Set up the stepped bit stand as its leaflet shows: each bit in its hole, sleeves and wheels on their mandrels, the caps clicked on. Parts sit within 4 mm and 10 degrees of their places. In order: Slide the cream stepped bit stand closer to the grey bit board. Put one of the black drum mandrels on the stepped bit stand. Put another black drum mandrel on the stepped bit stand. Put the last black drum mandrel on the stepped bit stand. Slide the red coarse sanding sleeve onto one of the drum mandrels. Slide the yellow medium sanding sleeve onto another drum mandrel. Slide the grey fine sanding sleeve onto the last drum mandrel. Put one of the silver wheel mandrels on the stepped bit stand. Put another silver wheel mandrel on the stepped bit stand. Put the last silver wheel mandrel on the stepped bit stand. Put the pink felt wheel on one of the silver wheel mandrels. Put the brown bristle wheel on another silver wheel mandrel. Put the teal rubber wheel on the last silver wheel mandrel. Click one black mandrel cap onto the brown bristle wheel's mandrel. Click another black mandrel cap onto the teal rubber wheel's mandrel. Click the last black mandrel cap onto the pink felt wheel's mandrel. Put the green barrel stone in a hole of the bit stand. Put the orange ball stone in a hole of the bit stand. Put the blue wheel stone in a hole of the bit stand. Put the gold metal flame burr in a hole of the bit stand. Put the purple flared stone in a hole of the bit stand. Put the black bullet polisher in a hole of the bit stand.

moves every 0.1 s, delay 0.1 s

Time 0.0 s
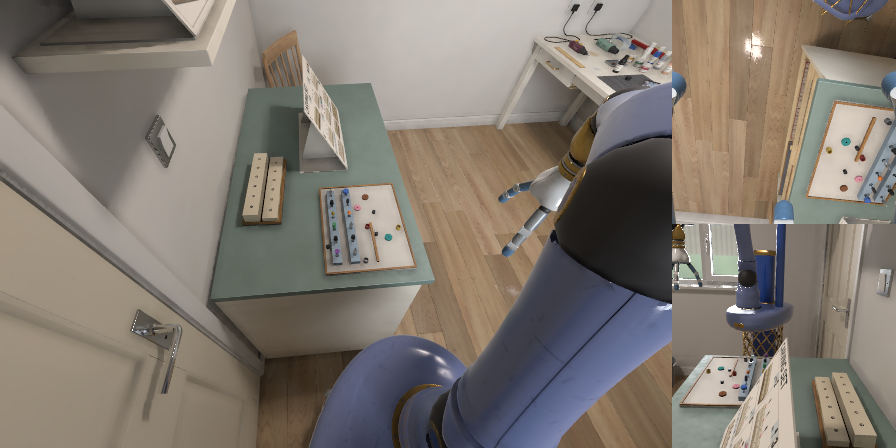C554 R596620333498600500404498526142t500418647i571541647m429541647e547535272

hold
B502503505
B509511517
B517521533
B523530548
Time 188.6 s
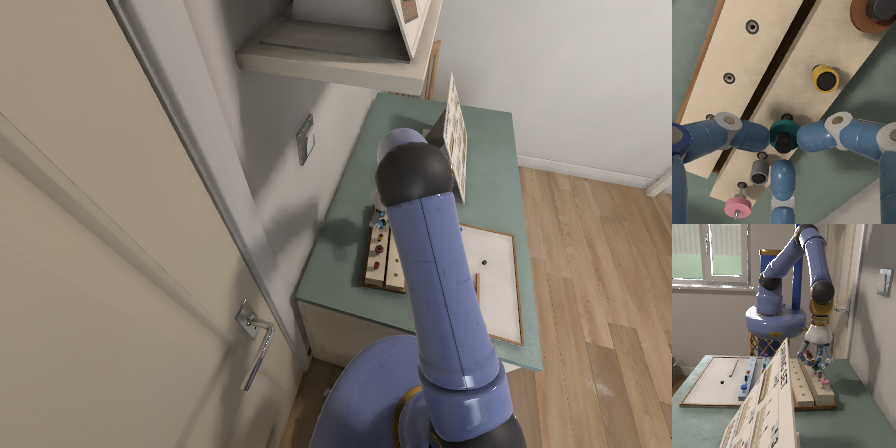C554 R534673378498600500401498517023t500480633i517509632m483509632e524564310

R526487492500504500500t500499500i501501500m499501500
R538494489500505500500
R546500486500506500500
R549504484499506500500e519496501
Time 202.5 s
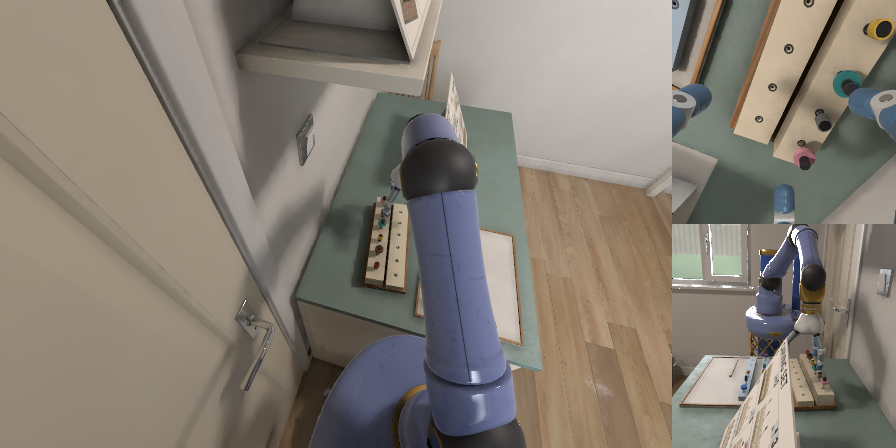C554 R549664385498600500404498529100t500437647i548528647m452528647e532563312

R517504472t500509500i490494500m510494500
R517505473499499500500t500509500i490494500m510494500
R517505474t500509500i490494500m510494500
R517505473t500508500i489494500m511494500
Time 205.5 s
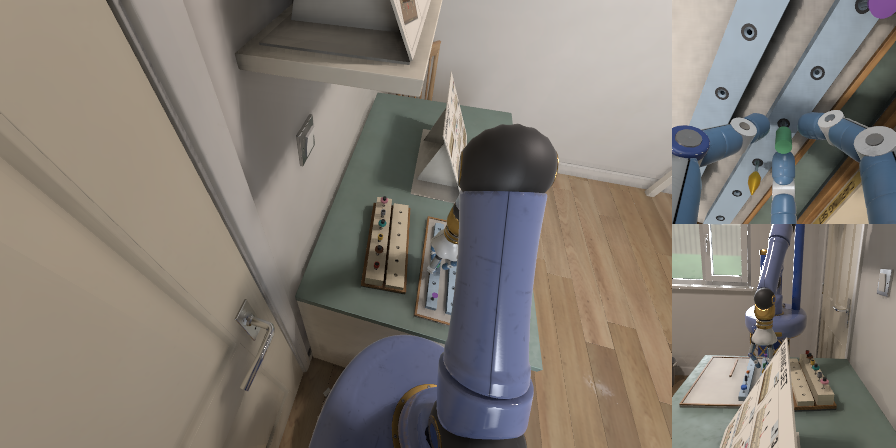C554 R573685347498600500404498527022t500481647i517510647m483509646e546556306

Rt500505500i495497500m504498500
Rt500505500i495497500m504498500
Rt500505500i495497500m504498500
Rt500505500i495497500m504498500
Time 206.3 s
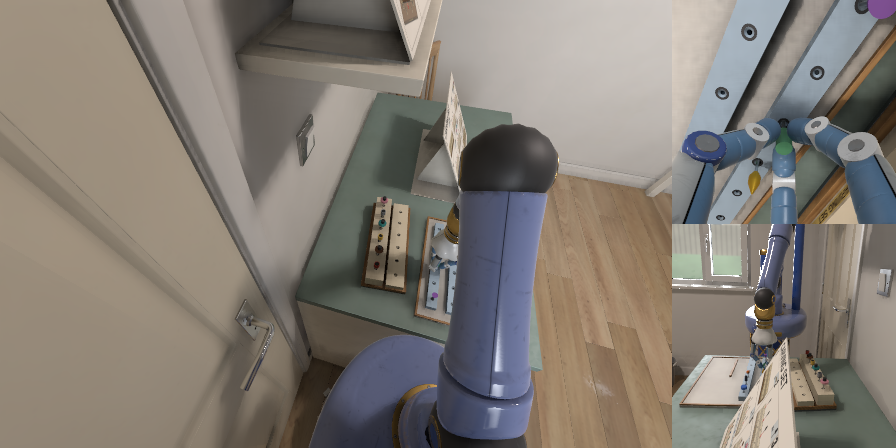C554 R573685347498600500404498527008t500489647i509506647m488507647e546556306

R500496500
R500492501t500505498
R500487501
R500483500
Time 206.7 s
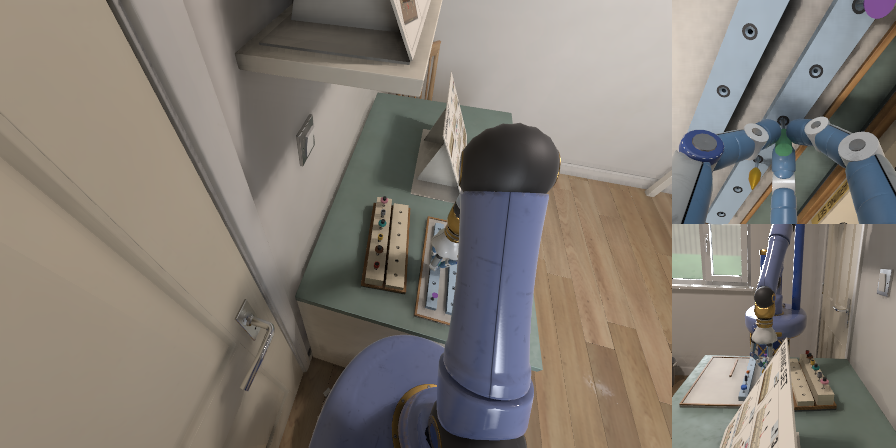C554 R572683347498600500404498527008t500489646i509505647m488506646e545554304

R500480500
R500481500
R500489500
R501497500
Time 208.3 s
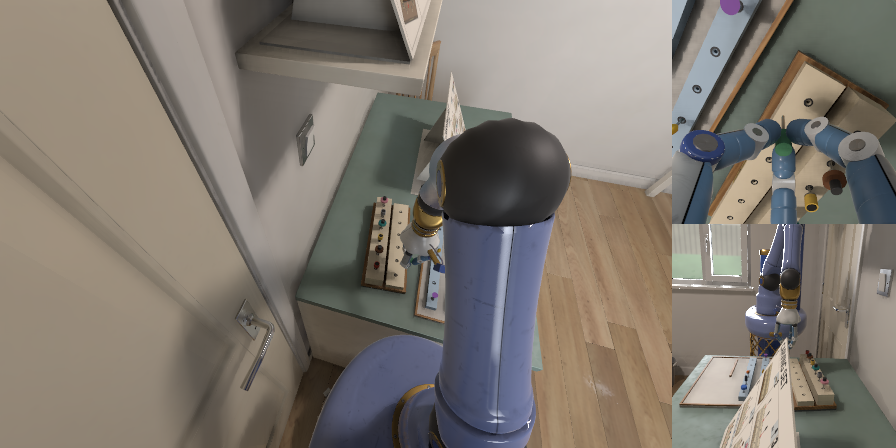C554 R544670340498600499402499518008t500489646i509505647m488507646e531544290

R493513499
R497510499
R499506499
R500504500
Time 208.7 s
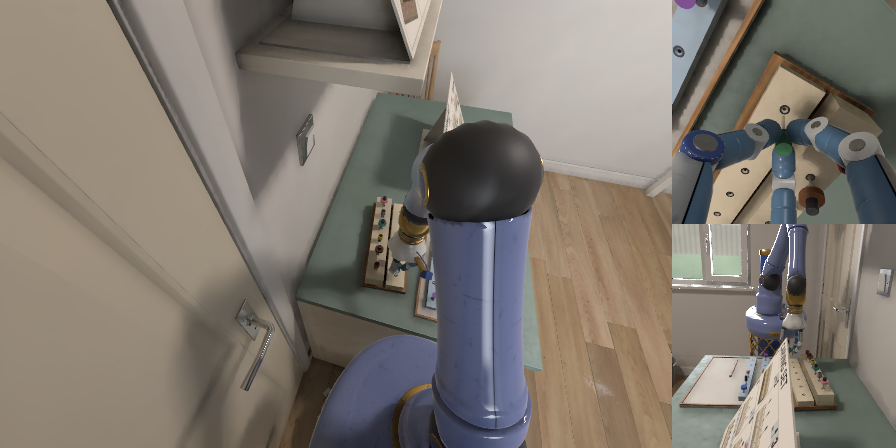C554 R541676339499600499402499517008t500489646i509505647m488507646e530546292

hold
hold
hold
hold
R500502499
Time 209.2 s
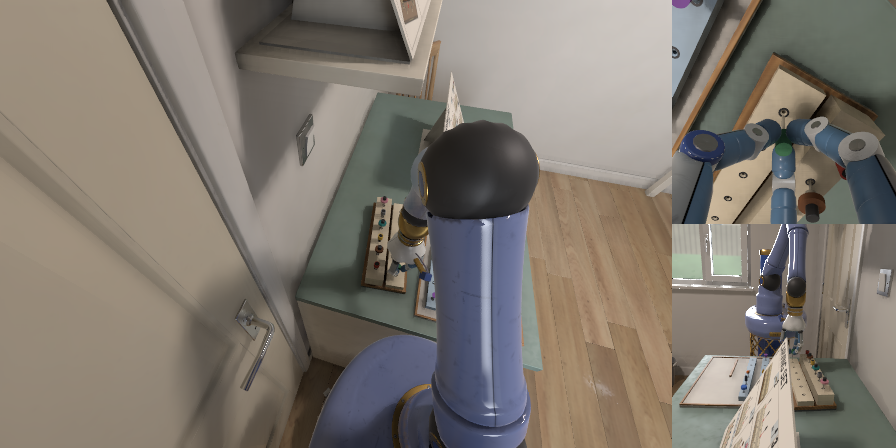C554 R541676339498600499402499517008t500489646i509505647m488507646e530546293

R500505499
R500505500
R500503500
R500502500
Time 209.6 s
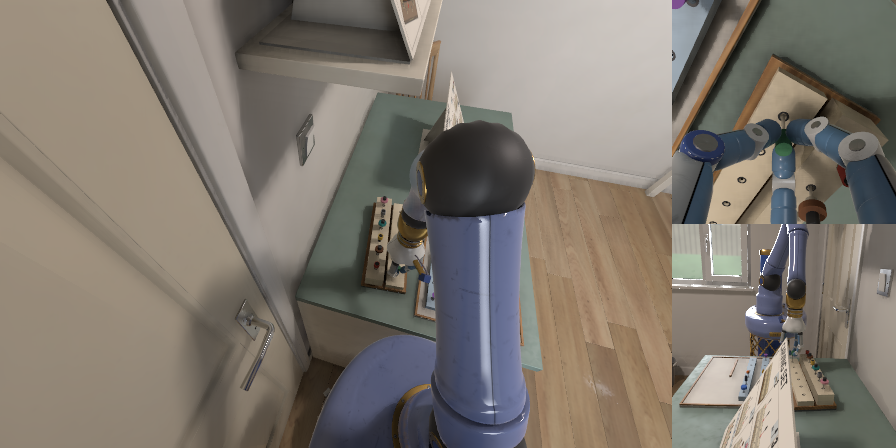C554 R541678339498600499402499517008t500489646i509505647m488507646e530547294

R500503500
R500504500
R500504500
R500504500
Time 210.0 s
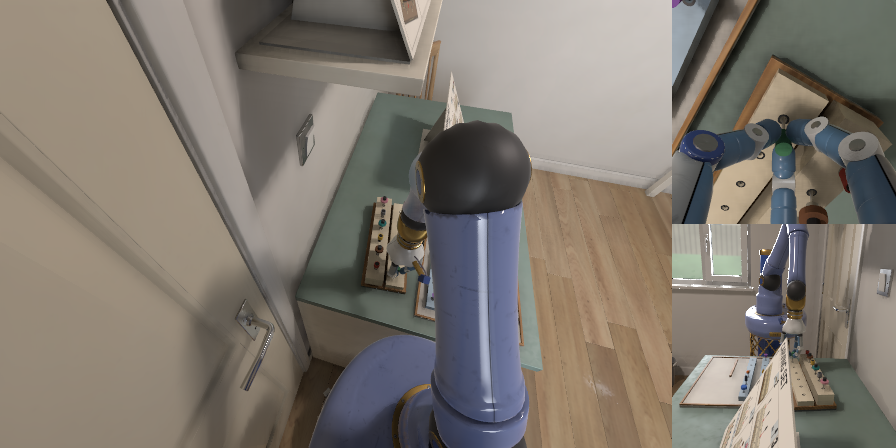C554 R541680339498600499402499517008t500489646i509505647m488507646e530548295

R500505500
R500505500
R500505500
hold
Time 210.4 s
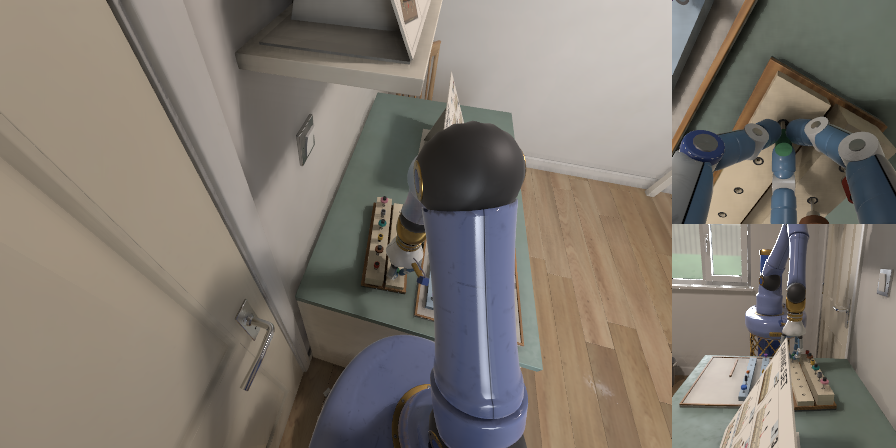C554 R541682339498600499402499517008t500489646i509505647m488507646e530549297

hold
hold
Rt500503499i496498498m503498499
Rt500501500i499500500m501500500
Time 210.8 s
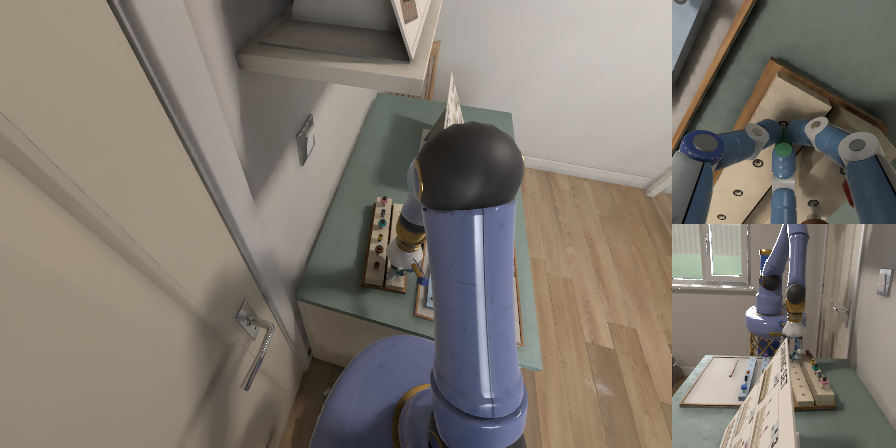C554 R541682339498600499402499517008t500489646i509505647m488507646e530549297

Rt500499500i501500500m499500500
Rt500498500i501501500m499501500
Rt500498499i502501499m498501499
Rt500497500i502502500m498501500
Rt500494500i506504500m495503500
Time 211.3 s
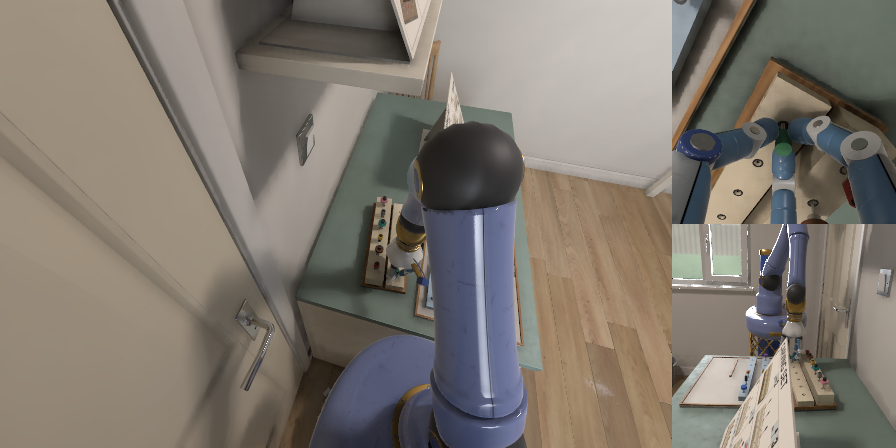C554 R541682339498600499402499517012t500486646i511506647m486508646e530549297

Rm497502500
Ri504502500m499501500
hold
R501496500e497498497
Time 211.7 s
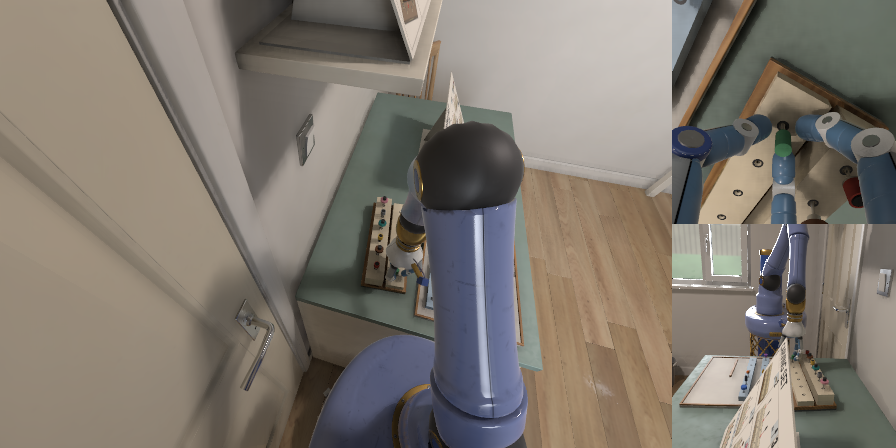C554 R541682339498600499402499517022t500481646i516510647m483510646e530549297

R501487500e497494491
R506480502e502491488
R518478505e508492490
R532482510500502500500t500498500i501501500m498501500e513496497
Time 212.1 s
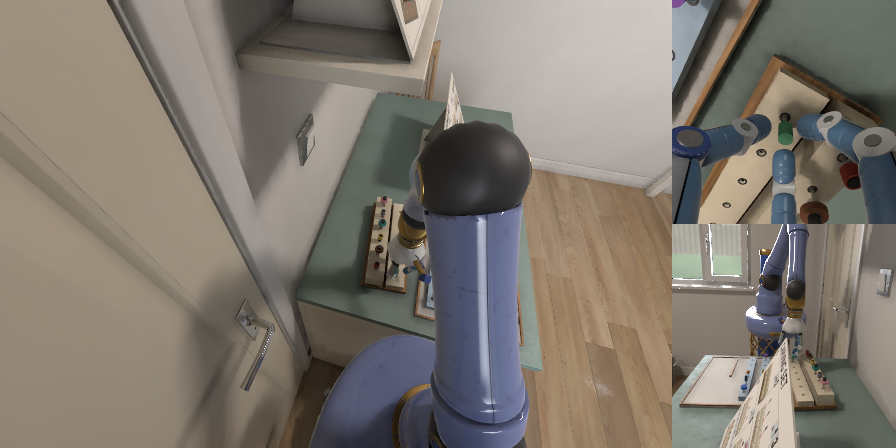C554 R544676340498600500402498517022t500481646i517510647m484509646e531546293

R542488514500503500500e517502506
R547493516500503500500t500499500e520506513
R550497517500503500500i501500500e522509516
R551500517500503500500e523513517
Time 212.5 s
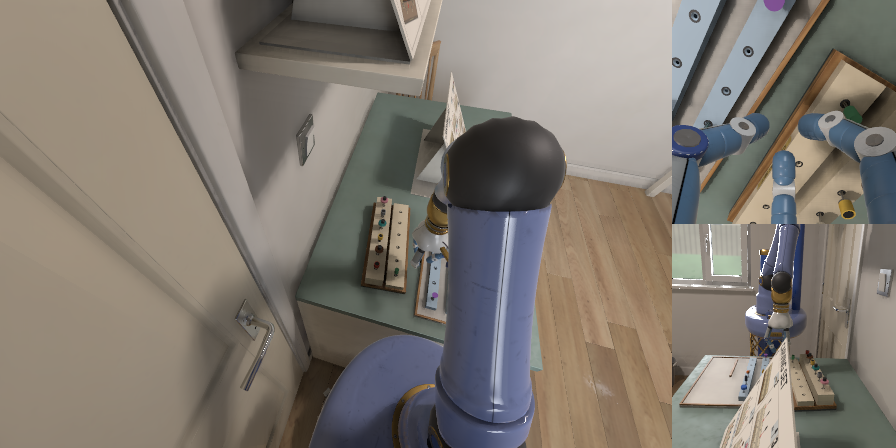C554 R562671346498600499402498521026t500479646i518511647m482510646e540548297

R552504517500503500500e524516519
R548507515
R538511512501502499500
R527514508501502499500
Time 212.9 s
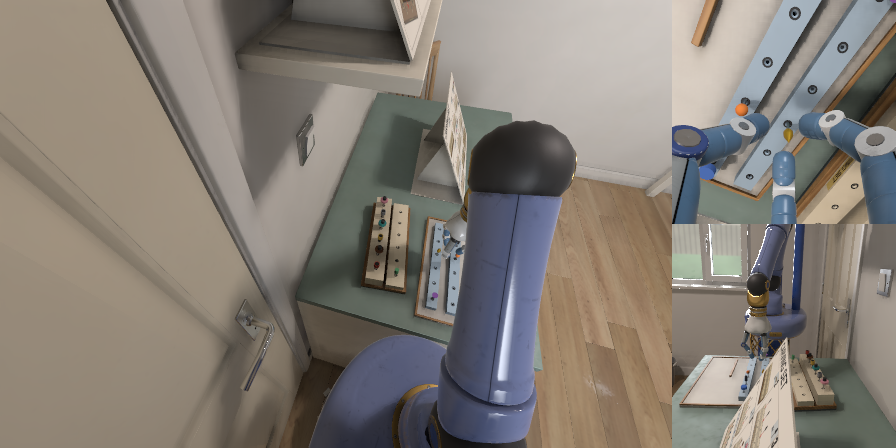C554 R584674353497600499403498525026t500479646i518510647m482510646e550555305

R514514505
R505510502
hold
hold
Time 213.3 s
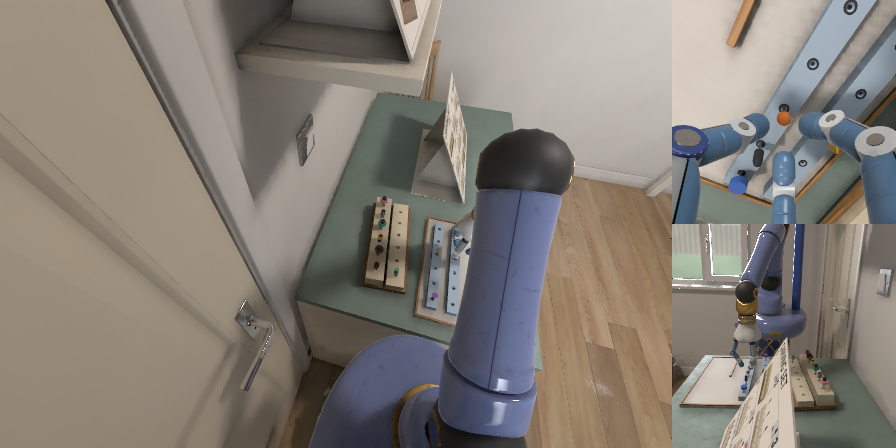C554 R589679355498600499403498526026t500479646i518510647m482510646e553559308

hold
R500500500
R500501500
R500505500
R500510500
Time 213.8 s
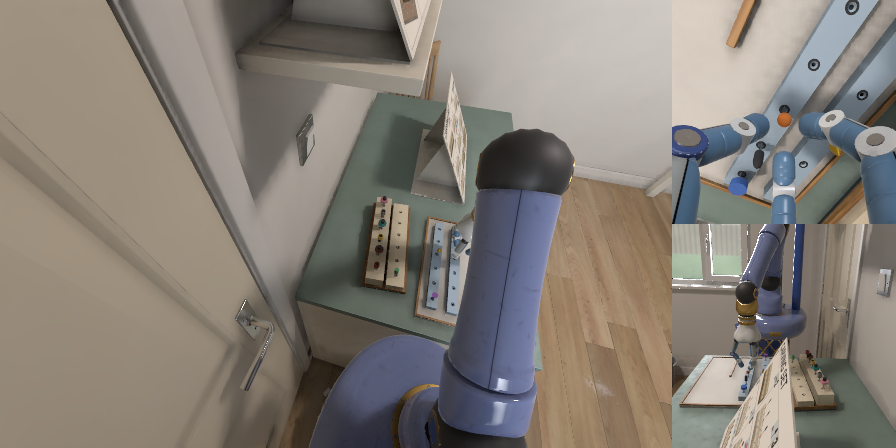C554 R589679355498600500403498526026t500479646i518510647m482510646e553559309

R500513500
R499512500
R499509500
R500506500
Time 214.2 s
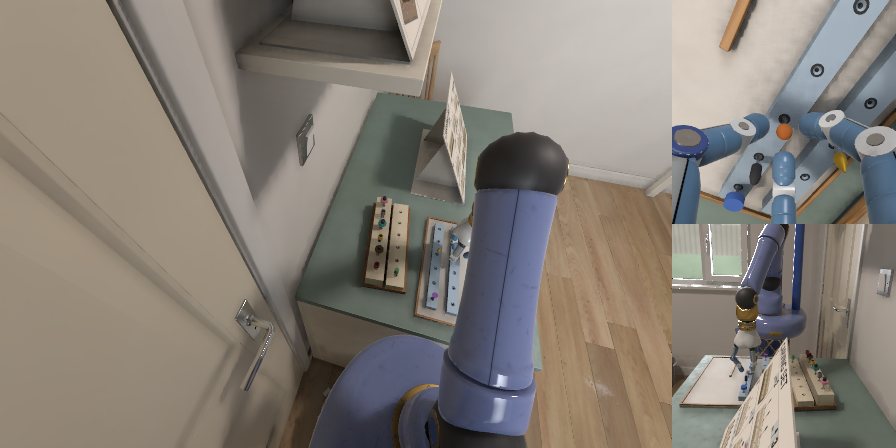C554 R589684355498600500403498526026t500479646i518510647m482510646e555562311

R501503500
hold
hold
Rt500505500i495497500m504498500
hold
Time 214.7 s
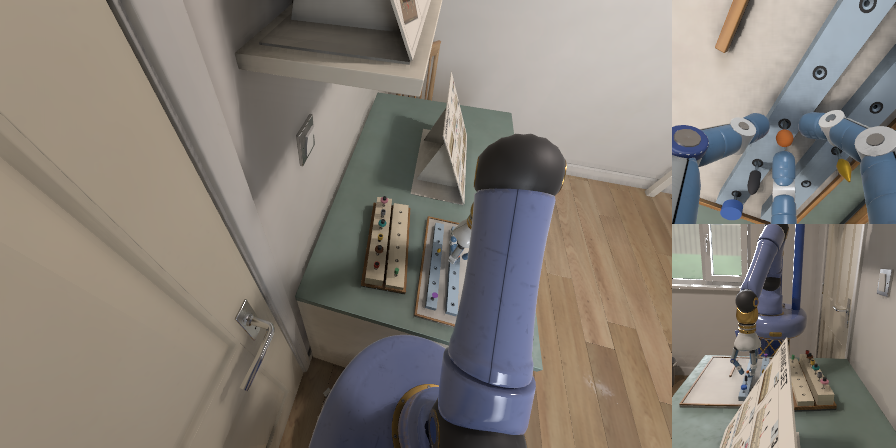C554 R589686355498600500403498526026t500479646i518510647m482510646e555562311

Rt500505500i495497499
Rt500505500i495497499m504498500
Rt500505500i495497500m504498500
Rt500505500m504498500
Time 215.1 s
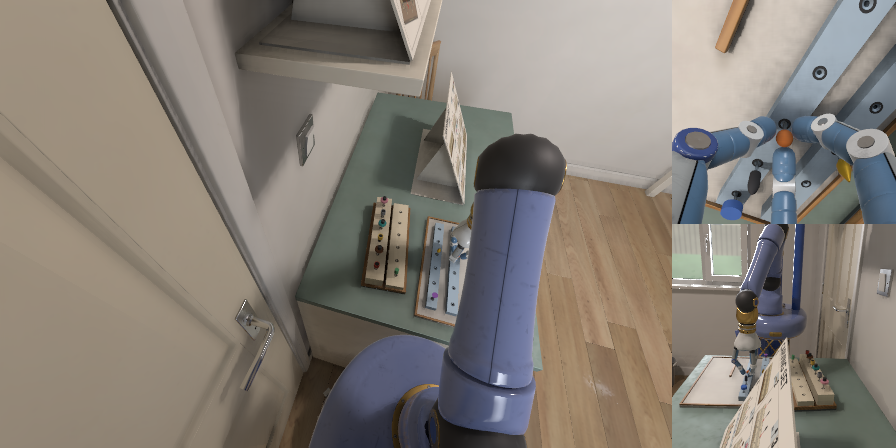C554 R589686355498600500403498526013t500486647i512507646m486508646e555562311

Rt500500499i501500500m504498500
Rt500502499i496498498m502498499
Rt500505497i492495495m506496496
Rt500505498i493497497m504498497
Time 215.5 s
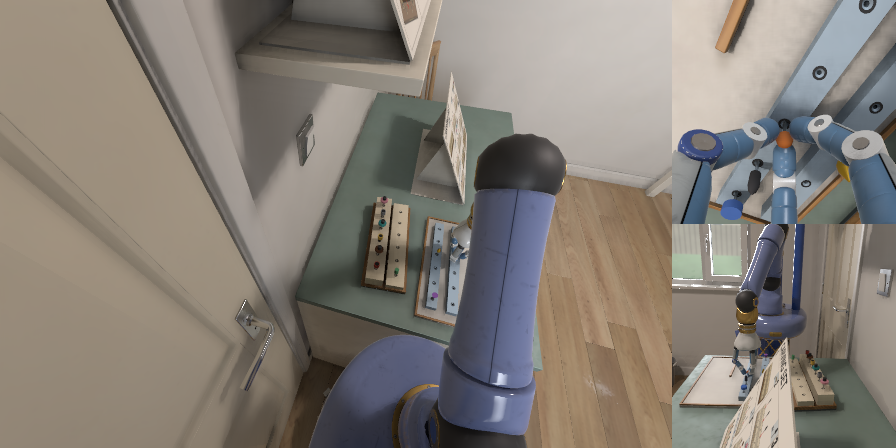C554 R589686355498600500403498526010t500487646i511506647m488507647e555562311

R500498500
R500495500i495497498
R500490500t500503499
R500485500
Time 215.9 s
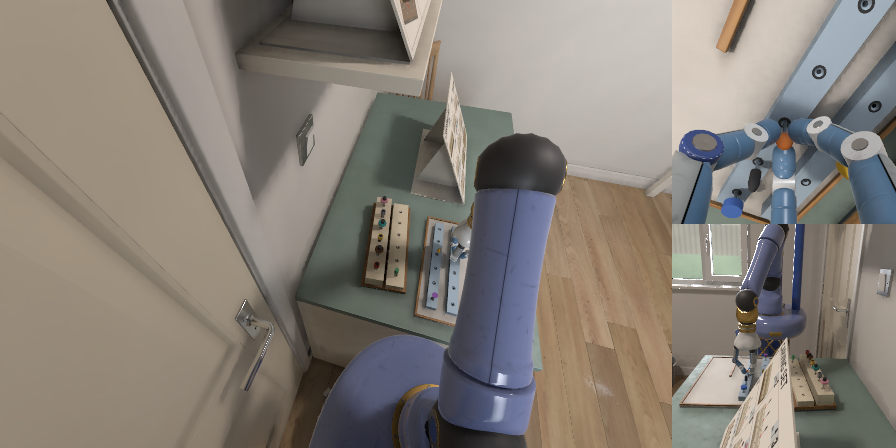C554 R589684355498600500403498526009t500488646i510506647m488507646e554561310

R500481500
R500480500
R500484500e494494495
R500492500
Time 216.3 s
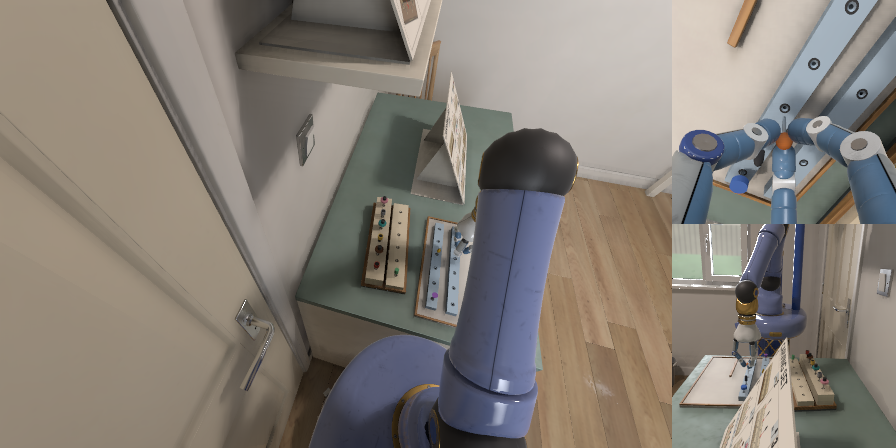C554 R590676355498600500403498526009t500488646i510506647m488507646e553557307

hold
R500500500
hold
R498498500
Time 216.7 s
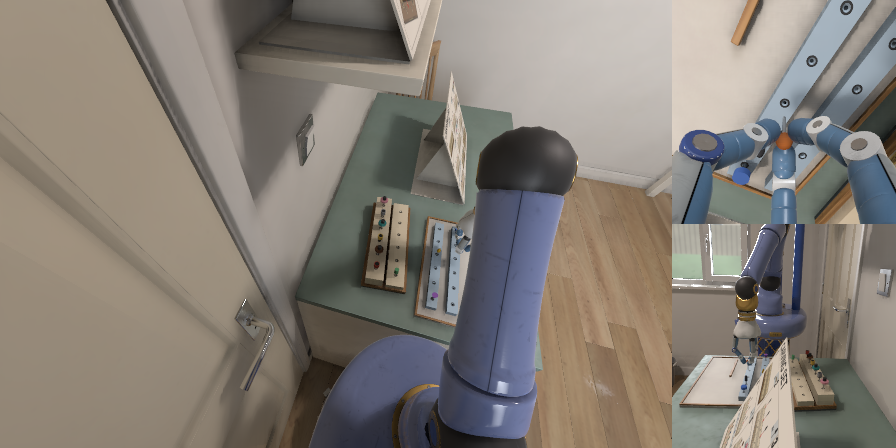C554 R589675355498600500403498526009t500488646i510506647m488507646e552557307

R494493500
R486489499
R474488497500499500500
R463490496499497500500
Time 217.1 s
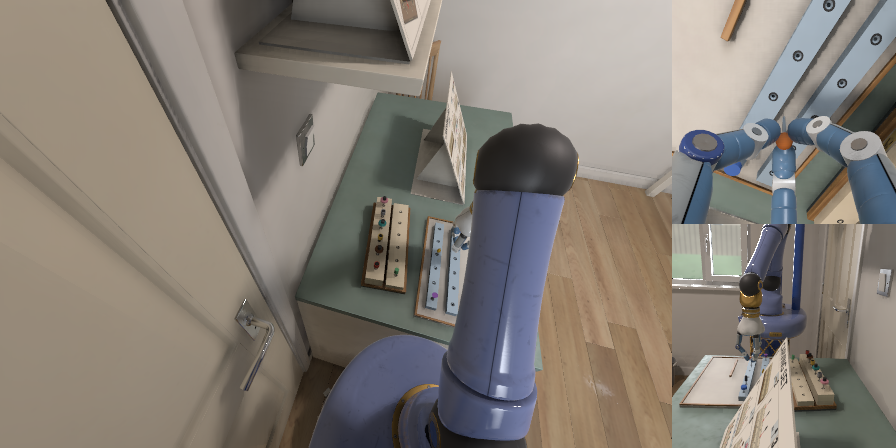C554 R583671355498600500403498525009t500488646i510506647m488507646e548553304

R456493496499497500500
R452495496500497500500
R452496496500497501500
R453499496499497501500e477495492
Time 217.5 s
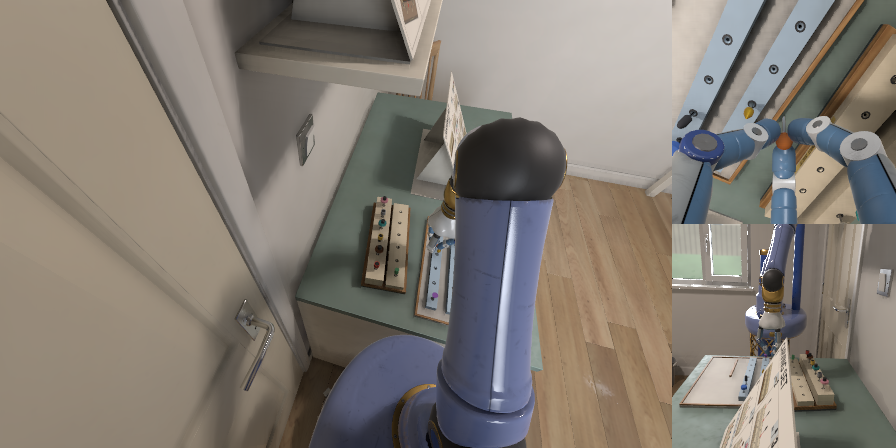C554 R562669353498600500402498521009t500488646i510506647m488507646e539549298

R455504496499497500500
R461508497500498500500
R473511498500498501500
R484513498
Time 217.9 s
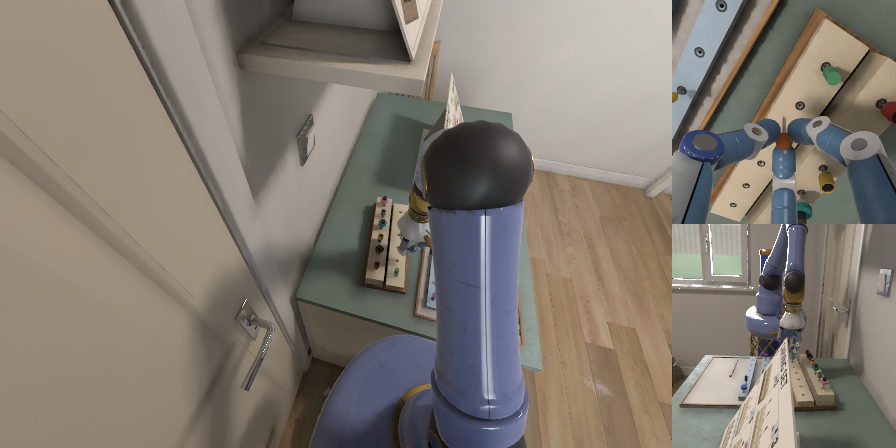C554 R546672352498600499401498517009t500488646i510506647m488507646e531549297

R493512499
R499509500
R500506500
R500504500
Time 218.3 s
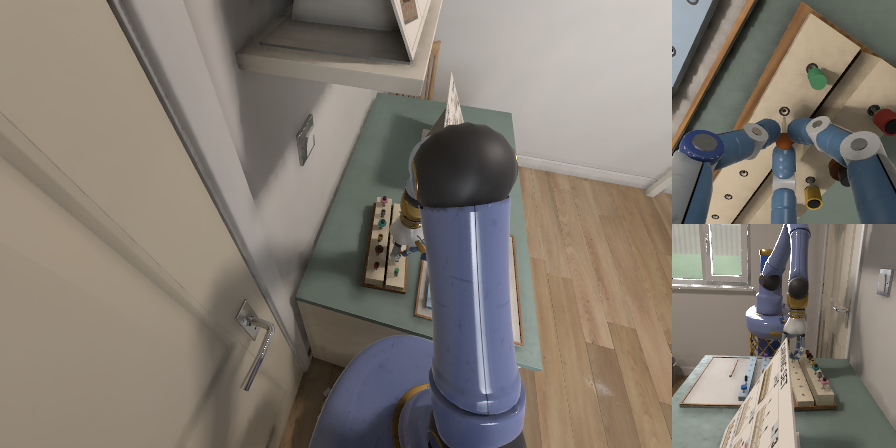C554 R544676351498600499401498517009t500488646i510506647m488507646e530551299

hold
hold
hold
R500501500
R500503499
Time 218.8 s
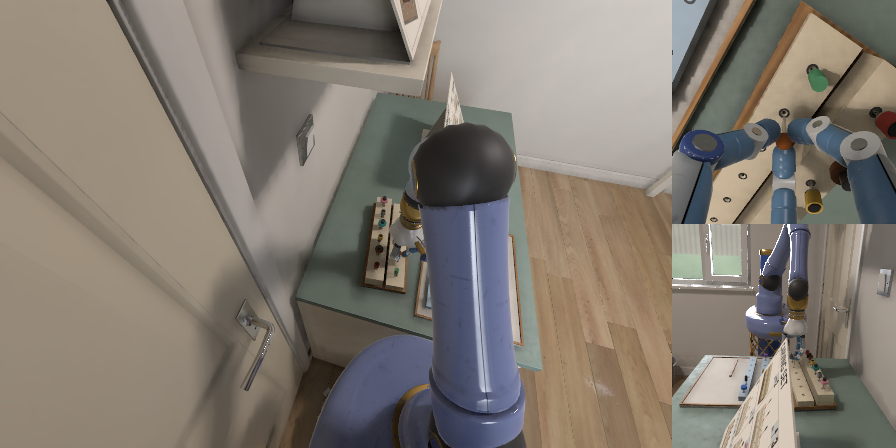C554 R544677351498600499401498517009t500488646i510506647m488507646e530551300

R500504499
R500504500
R500504500
R500503500
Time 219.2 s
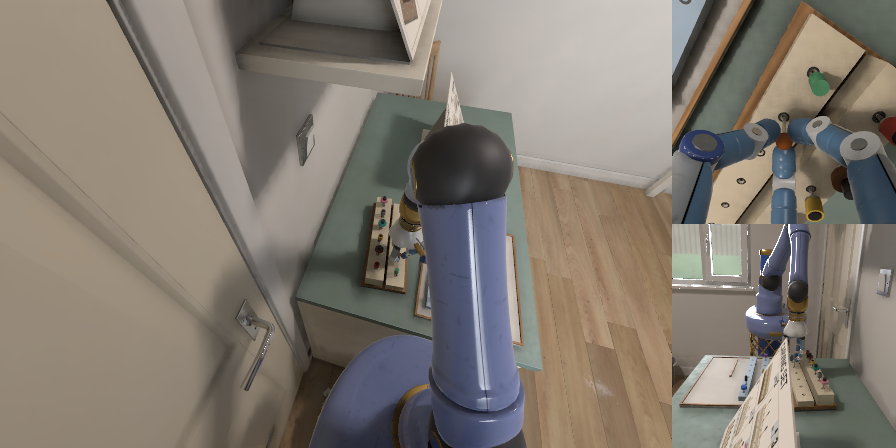C554 R544679351498600499401498517009t500488646i510506647m488507646e530552301

R501503500
R501504500
R500505500
R500505500
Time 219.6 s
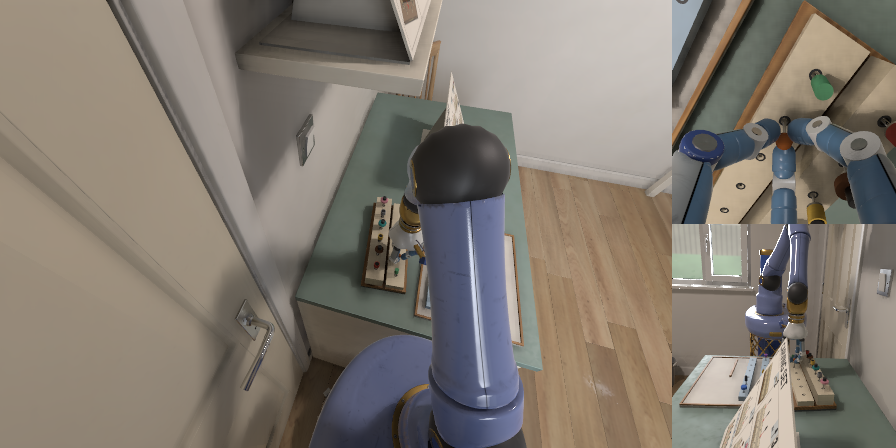C554 R544681351498600499401498517009t500488646i510506647m488507646e531553302

R500505500
R500505500
R500504500
hold
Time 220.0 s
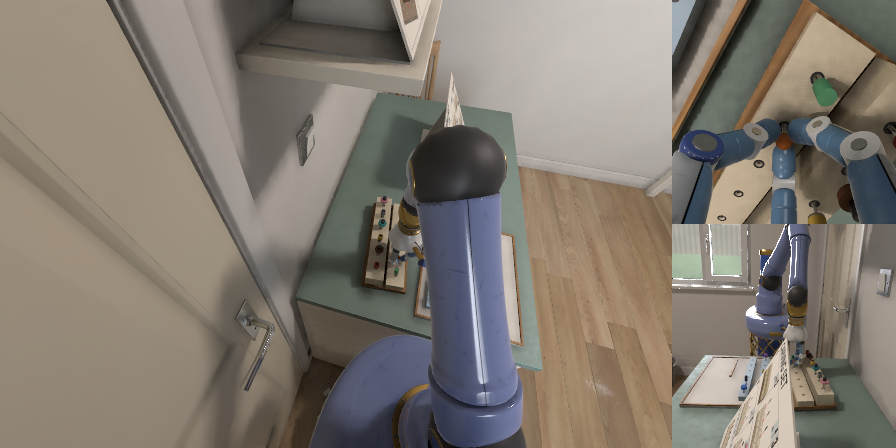C554 R544683351498600499401498517009t500488646i510506647m488507646e531554303

hold
Rt500503499i496497498m503499499
Rt500501499i499499499m501499499
Rt500499500i501500500m499500500
Ri501501500m499501500
Rt500498500i502501500m499501500
Rt500497500i502501500m498501500
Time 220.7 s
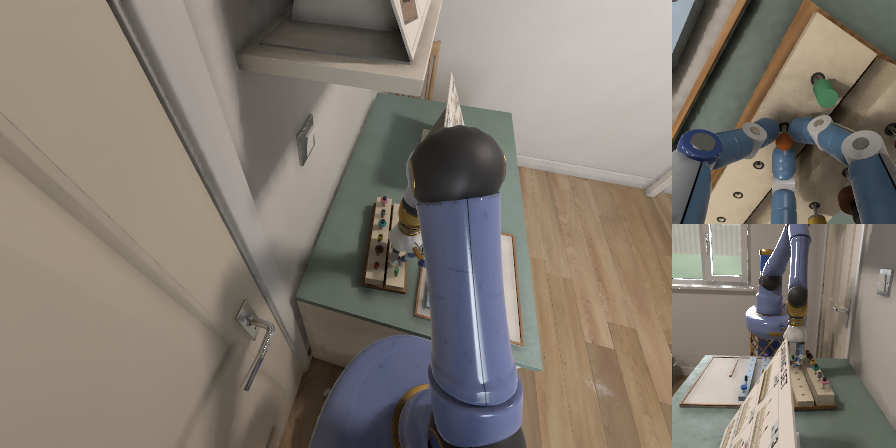C554 R544683351498600499401498517012t500487647i512507647m487508646e531554303

Rt500494500i505503500m496503500
Ri505503500m496502500
Rm498501500
Rt500498500
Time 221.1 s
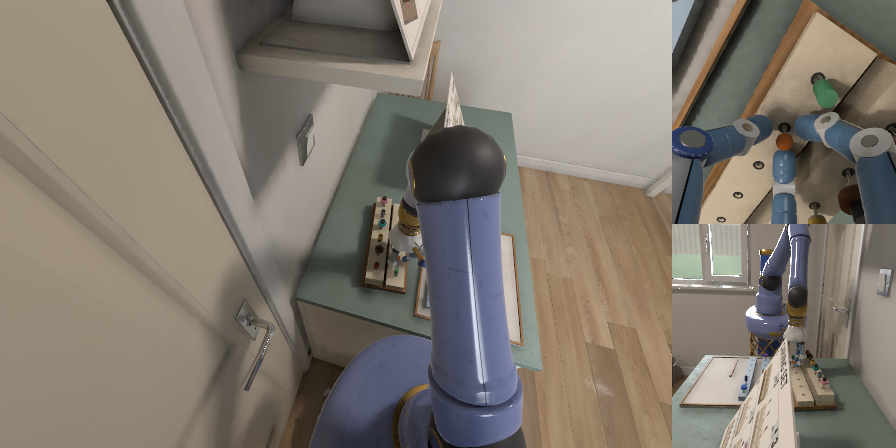C554 R544683351498600499401498517022t500481647i516509647m483510646e531554303

R500499500t500499500
R500492500
R502484501
R511481505500501500500
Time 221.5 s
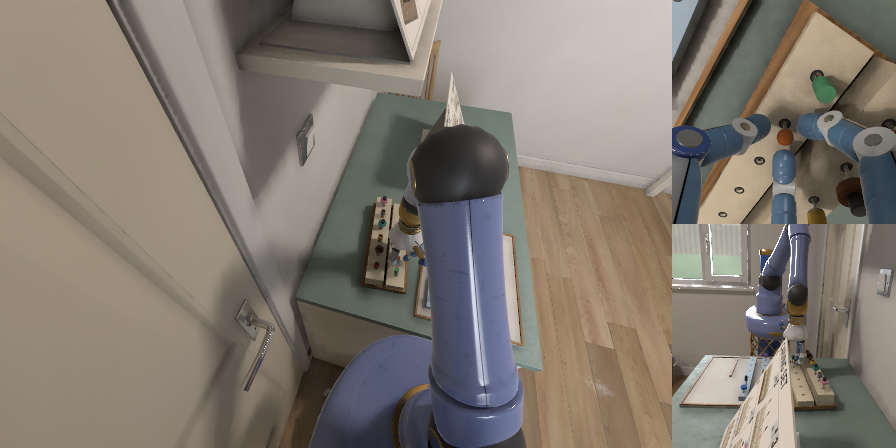C554 R544680351498600499401498517023t500480647i517510647m483510646e531552301

R523481512t500498500i502501500m498501501e506497498
R534485518500502500500t500496500i503502500m496502501
R541490521500502500500t500497500
R545494523500502500500m498501500
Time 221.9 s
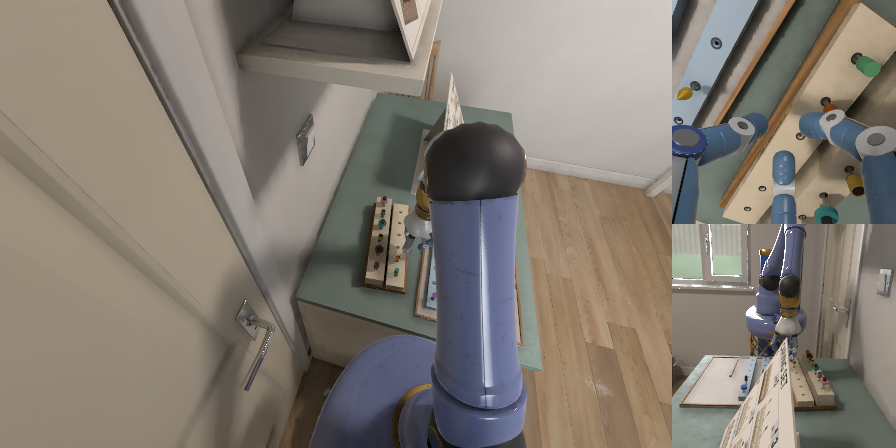C554 R558673358498600499402498519029t500477647i520511647m480511647e537553303

R545497524500503500500
R545499524500503499500
R545500523501502499500
R545503523501502500500
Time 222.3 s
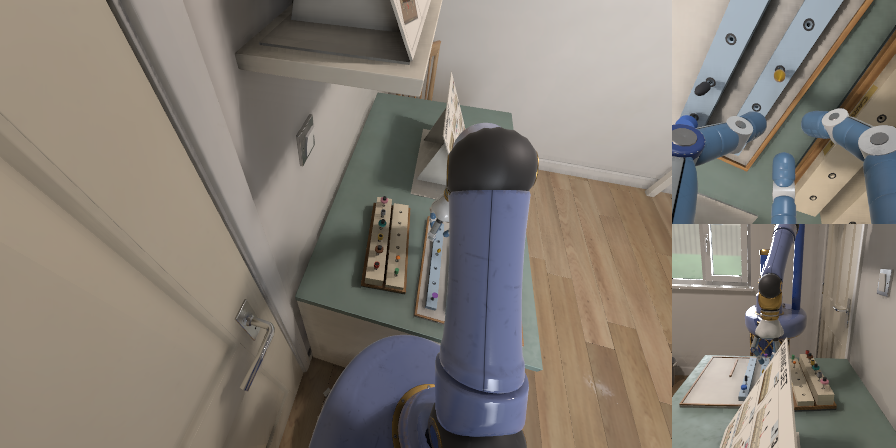C554 R578672369498600499403498523030t500477647i520512647m480511647e547561311

R544506523501503500500e523527518
R537510520
R528512516501502499500
R517512509
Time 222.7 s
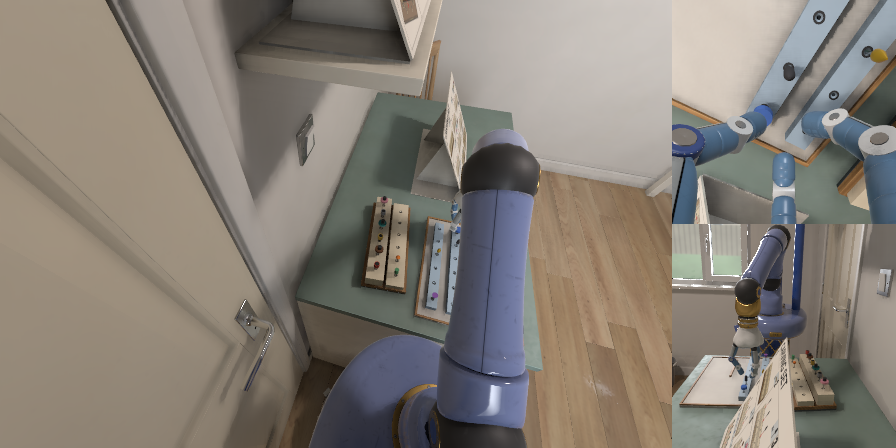C554 R594676378498600499404498526030t500477647i520512647m480511647e556573318

R508511504
R502507501
hold
hold
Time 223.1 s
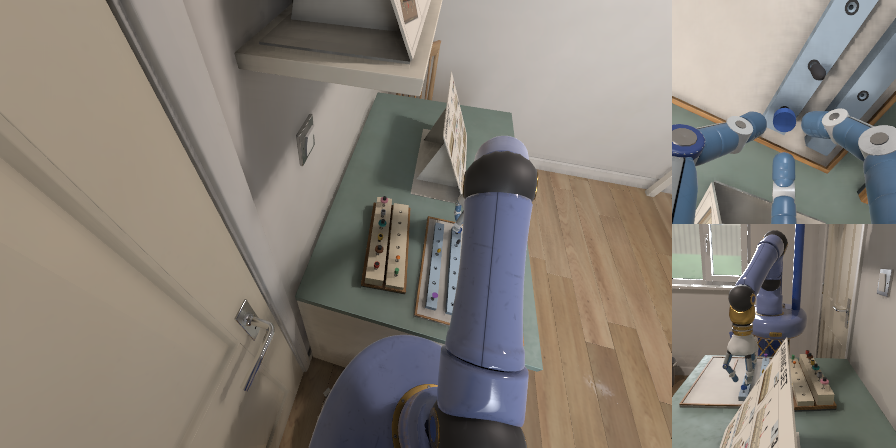C554 R597679379498600499404498527030t500477647i520512647m480511647e558575319

hold
R500505500
R500511500
R499513500
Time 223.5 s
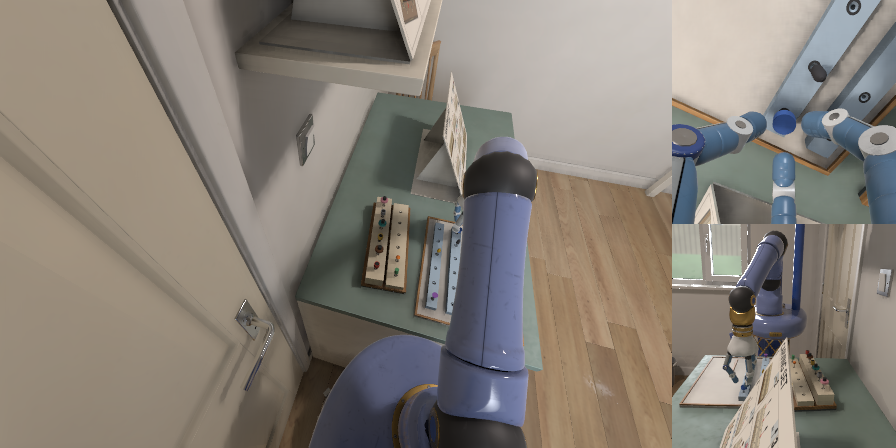C554 R597681379498600500404498527030t500477647i520512647m480511647e558576320

R499512500
R500509500
R500506500
R500503500
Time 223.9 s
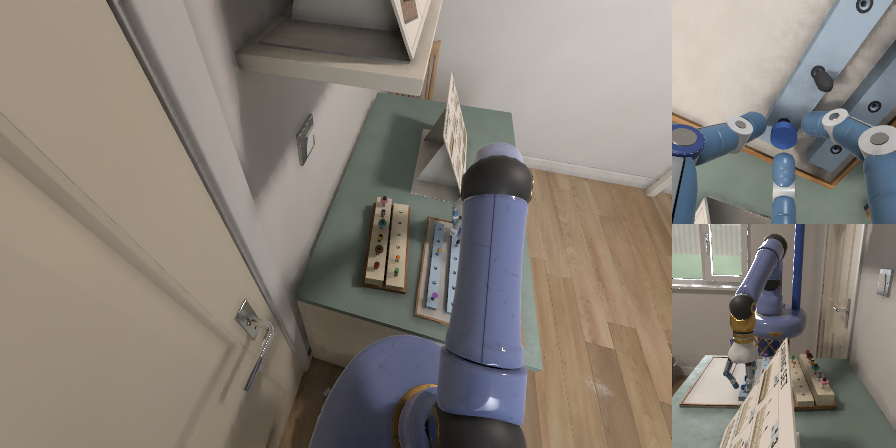C554 R596686379498600500404498527030t500477647i520512647m480511647e559579321

R500501500
Rt500503500i497498500m503499500
Rt500505500i495497500m505497500
Rt500505500i495497500
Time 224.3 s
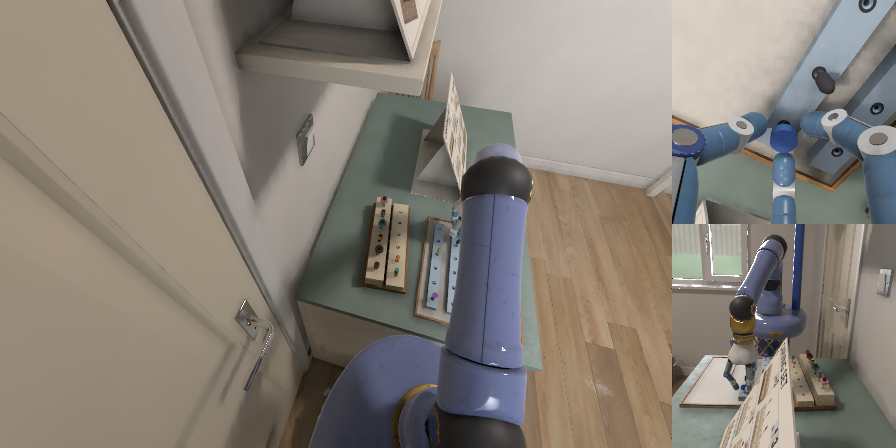C554 R596686379498600500404498527025t500479647i518510647m482511647e559579321

Rt500505500i495497500m505497500
Rt500505500i495497500m505497500
Rt500505500i495497500m505497500
Rt500502499i496498498m504498498
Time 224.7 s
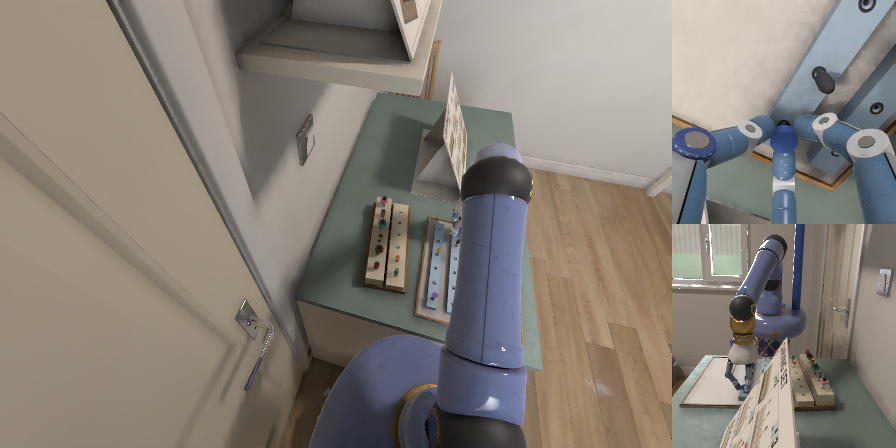C554 R597686379498600500404498527017t500484647i514508648m486508648e559579321

Rt500505497i492495495m508495495
R500500500
R500496500m507496496
R500492500i493497496
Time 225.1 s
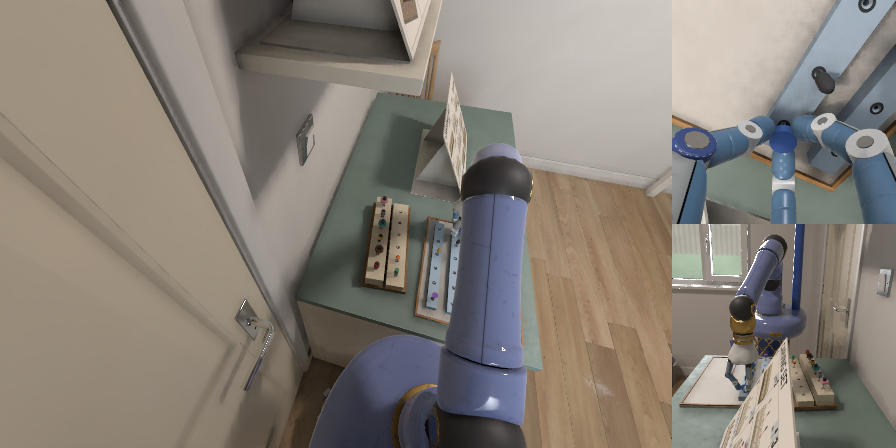C554 R596685379498600500404498527016t500484647i514507647m486507647e559579321

R500487499
R500482499
R500479500
R499481500
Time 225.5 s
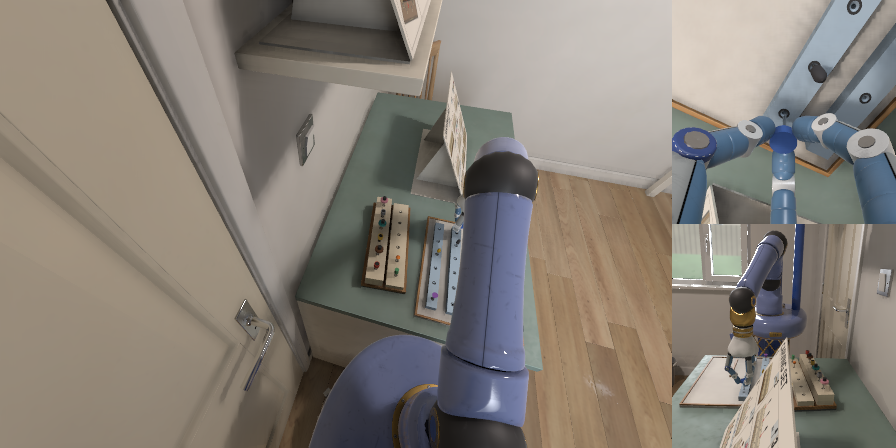C554 R596678379498600500404498527016t500484647i514508646m486508647e558574319

R500489500
R500497500
hold
hold
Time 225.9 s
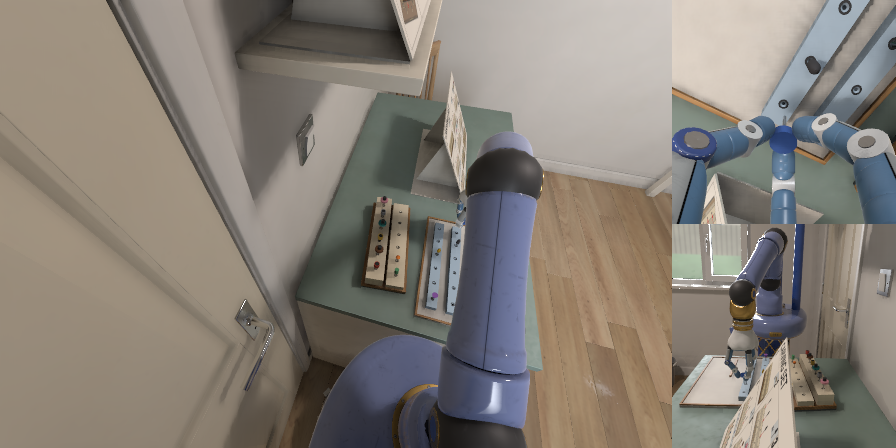C554 R596675379498600500404498527016t500484647i514508646m486508647e558573318

R495494498
R489489496500499500500
R476487492500498500500e481482492
R463489488500498500500e473478488
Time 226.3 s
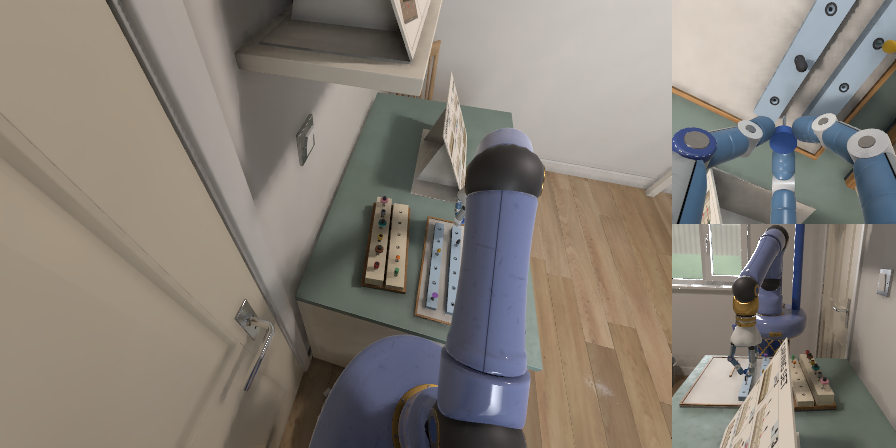C554 R590672377498600500403498525016t500484647i514508646m486508647e553568316

R455491486500498500500
R451493484500497500500
R450496484500497499500i494496497
R450498484500497499500
